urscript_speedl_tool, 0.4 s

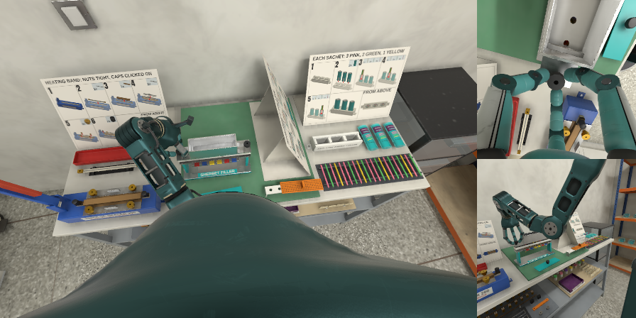R -211 659 385, 15 99 5, -11 7 -99, 25, tips 0 -20 152, 18 10 152, -19 11 153. Base. Head -7 62. Camera 824, 0 88 47, 100 0 0

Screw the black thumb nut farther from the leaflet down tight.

speedl(in_tool([0.002, 0.000, 0.002, -0.16, 0.10, 1.05]), a=5)
rq_move(247)
set_thumb([0.000, 0.023, -0.012])
set_index([-0.030, -0.018, -0.017])
set_middle([0.032, -0.020, -0.020])
set_base([0.000, 0.000, 0.000])
set_head([0.00, 0.00])
